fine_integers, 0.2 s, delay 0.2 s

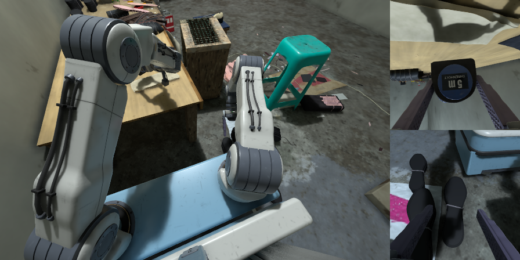R 551 -378 189, -70 18 -69, 25 97 0, 80. L 888 1 507, 79 45 -41, -50 87 0, 71. Camera 225 -24 899, 50 -18 -84, -34 -94 0
55086,-37769,18852,-2971,-23217,-1270,7989,88802,104,50714,-5142,19376,3331,7138

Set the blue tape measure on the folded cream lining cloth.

55087,-37769,18860,-2972,-23220,-1271,8000,85996,-4050,47340,-5006,19403,3248,6119
